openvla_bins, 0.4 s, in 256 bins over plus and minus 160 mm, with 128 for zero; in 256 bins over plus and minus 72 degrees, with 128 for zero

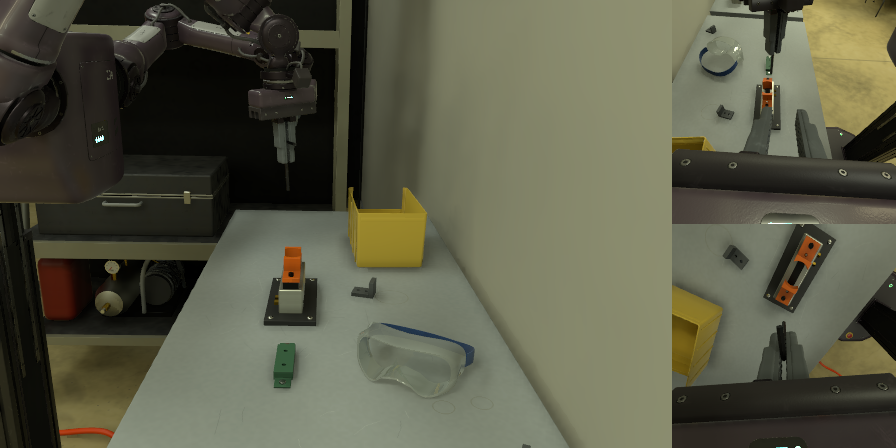R -91 -124 1035, 4 94 34, -83 22 -52, 4. L -106 -222 1206, -6 73 -68, -100 -4 4, 24. Base. Camera 460, 2 -95 -30

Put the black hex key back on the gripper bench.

125 117 144 136 104 116 0 128 128 128 128 128 128 57 128 128 128
